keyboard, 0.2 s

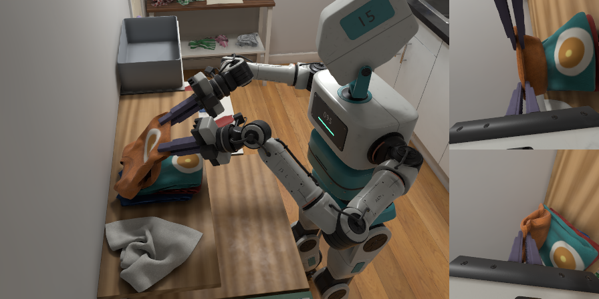R -168 715 930, -83 39 -39, 41 91 4, 8. L -155 714 813, -90 39 22, 40 91 4, 8. Base. Camera 2006, 0 66 75, 100 0 0

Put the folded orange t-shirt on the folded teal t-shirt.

R> d4 f3 j1 x2 L> d4 f3 w1 x2
